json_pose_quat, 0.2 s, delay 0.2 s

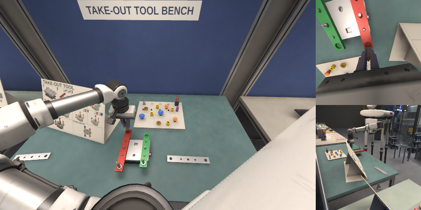R 642 -79 127, 0 1 -100, 52 86 1, 11. Base. Camera 241 -40 628, 62 -35 -70, -49 -87 0
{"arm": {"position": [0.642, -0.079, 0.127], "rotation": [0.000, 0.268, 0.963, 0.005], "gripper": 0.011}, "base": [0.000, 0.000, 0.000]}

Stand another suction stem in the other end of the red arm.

{"arm": {"position": [0.637, -0.072, 0.123], "rotation": [-0.002, 0.268, 0.963, 0.006], "gripper": 0.000}}
